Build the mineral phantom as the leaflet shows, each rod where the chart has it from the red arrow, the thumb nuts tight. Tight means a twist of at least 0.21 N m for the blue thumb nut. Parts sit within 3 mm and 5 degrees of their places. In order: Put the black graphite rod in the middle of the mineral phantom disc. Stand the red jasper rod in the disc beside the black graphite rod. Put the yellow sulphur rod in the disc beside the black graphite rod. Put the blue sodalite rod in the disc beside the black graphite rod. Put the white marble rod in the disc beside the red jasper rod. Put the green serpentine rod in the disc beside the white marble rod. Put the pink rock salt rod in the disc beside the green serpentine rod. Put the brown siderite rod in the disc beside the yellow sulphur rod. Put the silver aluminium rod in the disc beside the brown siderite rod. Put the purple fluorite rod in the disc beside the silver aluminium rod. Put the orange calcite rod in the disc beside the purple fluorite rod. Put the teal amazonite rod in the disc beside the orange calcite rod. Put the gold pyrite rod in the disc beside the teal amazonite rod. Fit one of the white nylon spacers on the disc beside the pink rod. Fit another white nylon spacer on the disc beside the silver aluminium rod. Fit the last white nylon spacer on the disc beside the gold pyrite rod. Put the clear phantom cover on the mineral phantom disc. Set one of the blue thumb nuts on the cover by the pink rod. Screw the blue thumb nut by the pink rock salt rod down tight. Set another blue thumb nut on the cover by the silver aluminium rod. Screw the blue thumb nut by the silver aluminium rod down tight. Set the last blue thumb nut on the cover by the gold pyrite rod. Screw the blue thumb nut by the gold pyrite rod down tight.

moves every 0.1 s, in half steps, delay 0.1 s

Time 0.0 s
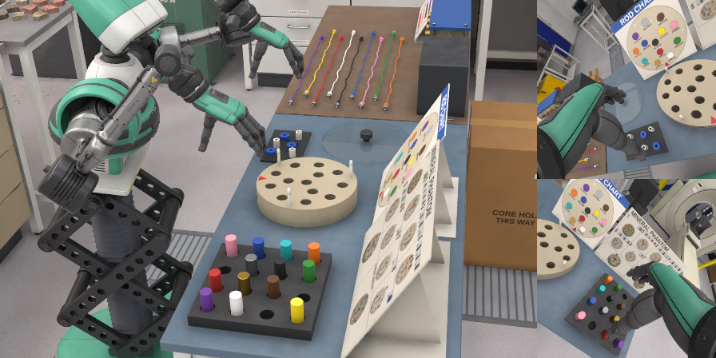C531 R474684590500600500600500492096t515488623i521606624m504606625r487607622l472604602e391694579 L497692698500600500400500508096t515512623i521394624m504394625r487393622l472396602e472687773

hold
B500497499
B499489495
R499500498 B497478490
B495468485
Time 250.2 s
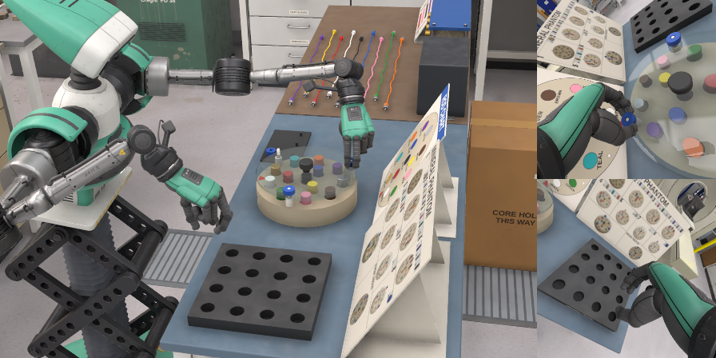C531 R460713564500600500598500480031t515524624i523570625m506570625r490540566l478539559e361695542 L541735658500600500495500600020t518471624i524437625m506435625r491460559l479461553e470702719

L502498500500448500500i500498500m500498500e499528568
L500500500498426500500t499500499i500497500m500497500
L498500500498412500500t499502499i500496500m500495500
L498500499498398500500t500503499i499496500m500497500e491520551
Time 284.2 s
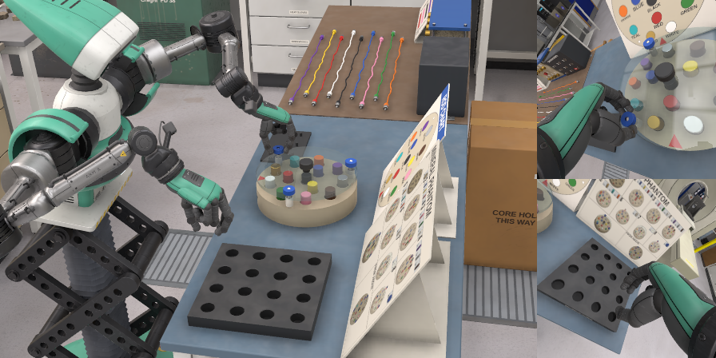C531 R460714564500600500598500480031t515524624i523570625m506570625r490540566l478539559e361695542 L497734677499600500402499482023t515472624i524434626m506433625r490460566l479461560e460684756

L499498502500620500500t501481494i499511497m500509497r500500497l500500497
L500498498500618500500t502476491i498515495m499513495l501500497
L500498498500614498500t501479492m499512495r500500497e464518541
L500498498498610499500t502479493i498514496r500500497l501499498
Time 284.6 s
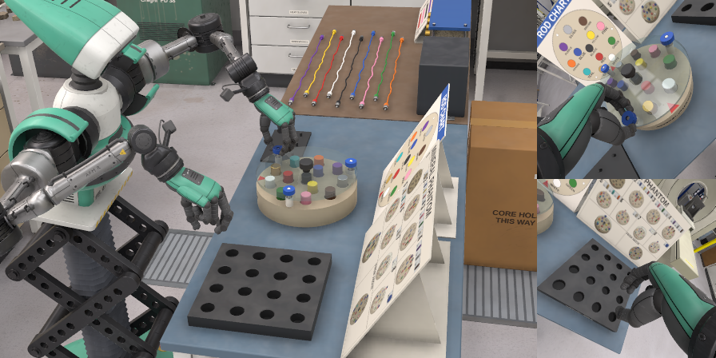C531 R460713564500600500598500480031t515524624i523570625m506570625r490540566l478539559e361695542 L496734678499600502420498559019t515469624i524435625m506435625r490460563l479461557e450690772

L500498500498606500500t503480493i499512497m500511496l500500498
L500498498498606500500m500510496r500500497l500500498
L500498498498608500500t502481494i498511497m500509497r500500497l500500498
L500498498498614500500t502482494i498509497m500508497l500499498
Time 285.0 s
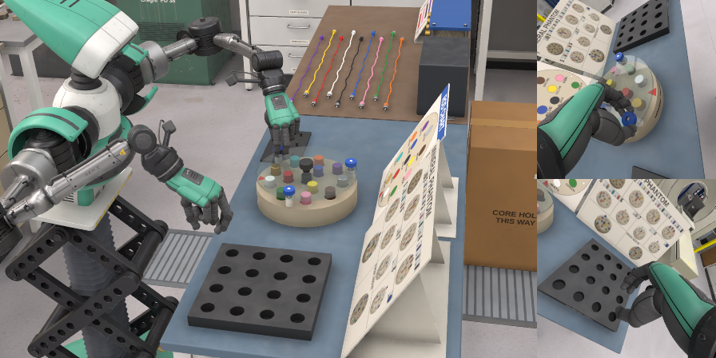C531 R460713564500600500598500480031t515524624i523570625m506570625r490540566l478539559e361695542 L497734678500600501480499598019t515470624i524436625m506436625r490460560l479460555e449693773

L498498499500618500500t502483495m501507498r500499497l500499498e554510432
L498498499500622500500t501484495l500499498
L498498499500608500500t501489497i499505498m500504498r500500499l500500499
L498500499500566502500t500497500i500501500m499501500r500501501l500500501
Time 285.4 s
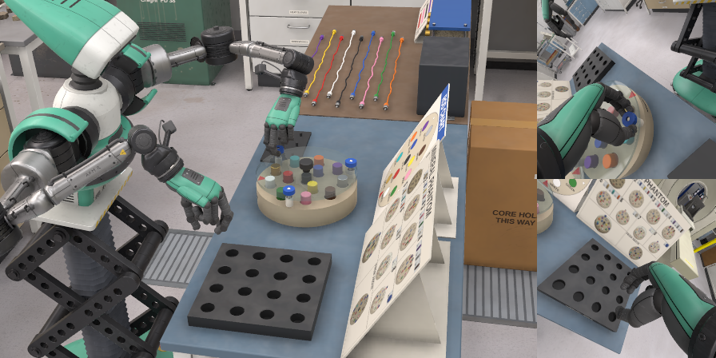C531 R460713564500600500598500480031t515524624i523570625m506570625r490540566l478539559e361695542 L497734678501600500556500583020t515471624i524436625m506436625r490459557l478459552e459695761

L498500499502512500500t499500500i500499500m499499500e506494488
L498500500502450500500t499501500i500498500m500498500
L498500500502404500500t499501499i500498500m500497500
L499502502500382500500t500501499i500497500m500497500e445492583
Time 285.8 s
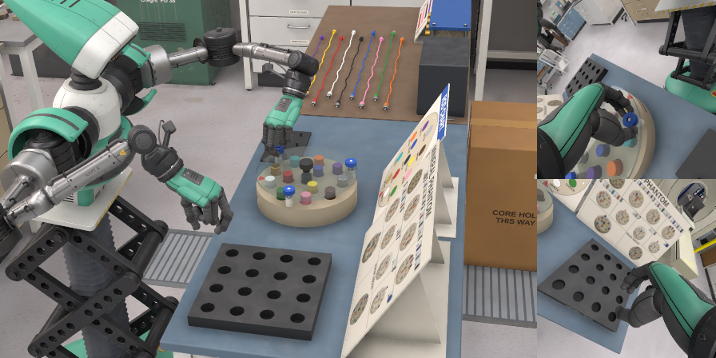C531 R460713564500600500598500480031t515524624i523570625m506570625r490540566l478539559e361695542 L497734678501600500553500585024t515474625i524435625m506435625r490460558l478459553e461695757

L498500500500380500500t501503499i500495500m500496500r500500502l500500501
L498498500500386500500t501503500i500496500l501501504
L498496500500390500500t500502500r500499504e462480540
L498498500500394498500m501499500r500500504l500500503
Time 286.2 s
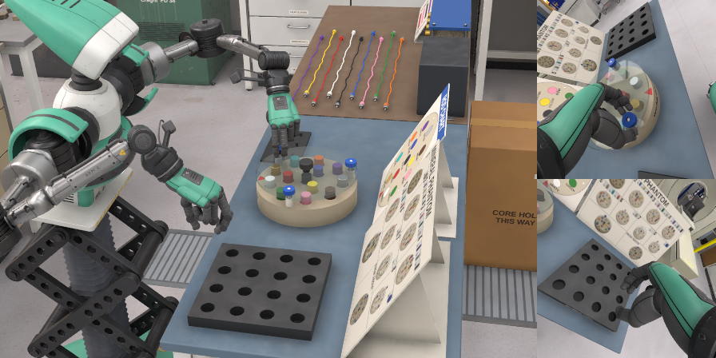C531 R460713564500600500598500480031t515524624i523570625m506570625r490540566l478539559e361695542 L497734678499600501477499597032t515477624i524430625m506431625r490460560l479460556e451694771

L498500500500394498500r500500504l500500502
L498500499500392498500
L500500500501388498500r500500502e526472469
L502498500501384498500l500501501
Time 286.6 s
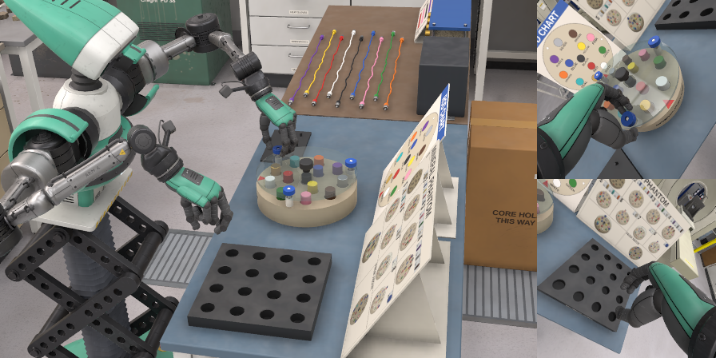C531 R460713564500600500598500480031t515524624i523570625m506570625r490540566l478539559e361695542 L496734678499600500417499557032t515477624i524430625m507430625r490460565l479460558e448690773

L502496500501380498500
L500500500502378500500t500496500i500505500m500505500r500500501l500501501e560470404
L502500500502378500500
L502498500504402499500i500505500
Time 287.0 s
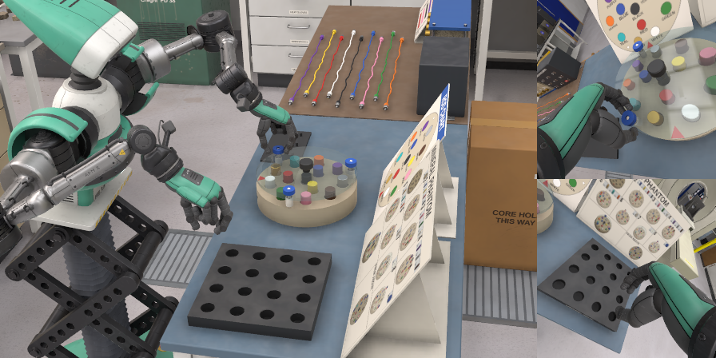C531 R460713564500600500598500480031t515524624i523570625m506570625r490540566l478539559e361695542 L496734678499600499402499479028t515475624i524432625m507432625r490460566l478461559e458685760

L500498500504446499500t500497501i500505500m500499500
hold
Lt500497501i499500500
Lt500495499i499504499m500504499
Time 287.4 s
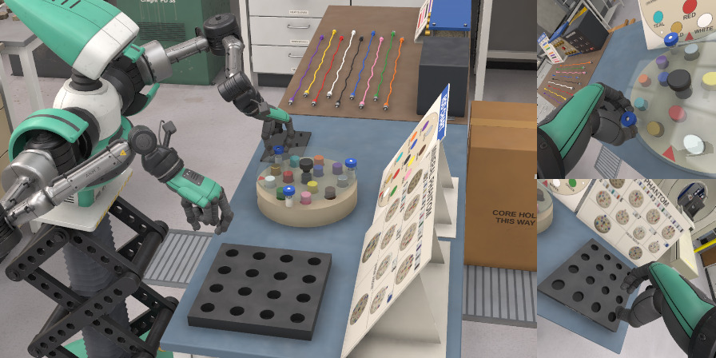C531 R460713564500600500598500480031t515524624i523570625m506570625r490540566l478539559e361695542 L497734677499600499415499447024t515472625i524435626m507432625r490460566l478461559e463683749

L498500500502508500500t501486495i498510497m499509497r500499498l501499498
L500500500500546500500t502479492i498515495m499512496r500500497
L500498502500590500500t501482494i498513496m499509497l501499497e463510579
L499498502500616500500t501485496i499511497r500500497
